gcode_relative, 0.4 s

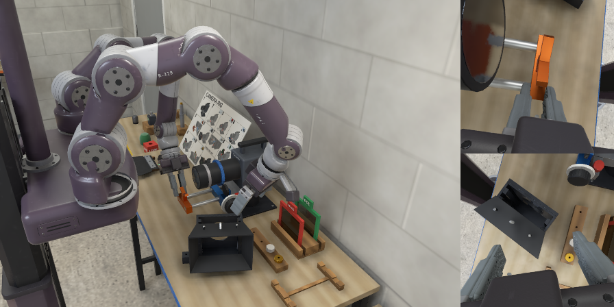R 406 -210 251, -19 41 -89, 91 42 0, 94. L 331 132 92, 0 -54 -84, -100 1 -1, 19. Base. Camera -11 -923 823, 40 79 -47, 89 -45 1

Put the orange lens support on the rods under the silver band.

T1 G91 G1 X0.3 Y-0.2 Z-0.1 A0.0 B0.0 C0.0 S94.0
T2 G91 G1 X41.6 Y0.8 Z-0.1 A0.2 B-0.2 C0.4 S8.0
